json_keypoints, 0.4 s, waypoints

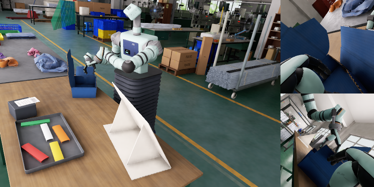R 343 -247 876, 37 54 -76, 41 63 66, 81, tips 12 -11 103, 18 89 104, 3 90 105. L 434 -102 917, 0 -3 -100, -81 59 -1, 40, tips 12 -13 104, 18 -65 105, 3 -66 105. Base. Camera 1300 1231 1462, -68 -61 -40, -70 71 10
{"right": {"points": [298.9, -311.8, 966.1, 322.4, -278.6, 842.5, 363.9, -214.9, 908.5], "thumb": [12.5, -10.7, 102.9], "index": [17.9, 88.7, 104.4], "middle": [3.1, 89.6, 105.0]}, "left": {"points": [433.6, -98.7, 1037.4, 409.4, -84.0, 917.0, 457.7, -119.5, 917.9], "thumb": [12.1, -12.9, 104.2], "index": [17.7, -65.2, 104.7], "middle": [3.4, -65.9, 104.8]}, "base": [0.0, 0.0, 0.000]}

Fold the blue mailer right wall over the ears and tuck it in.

{"right": {"thumb": [12.5, -10.8, 102.9], "index": [17.8, 88.4, 104.5], "middle": [4.1, 89.6, 105.0]}, "left": {"points": [458.6, -27.2, 1034.0, 424.7, -2.7, 917.5, 473.3, -37.8, 911.6], "thumb": [12.2, -12.7, 104.2], "index": [17.7, -64.4, 104.7], "middle": [3.4, -65.9, 104.7]}}
